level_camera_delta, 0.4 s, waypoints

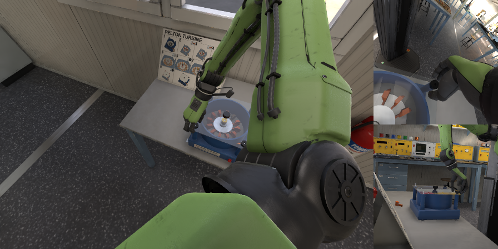R 39 570 364, 4 99 9, -65 10 -75, 39, tips 15 20 124, 25 74 125, 6 75 125, -10 40 62. Base. Head -37 57. Camera 746, 0 84 54, 100 0 0

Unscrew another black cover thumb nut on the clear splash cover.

R500500501501514500500t500500500i499500501m500500500r500501504 B500500500
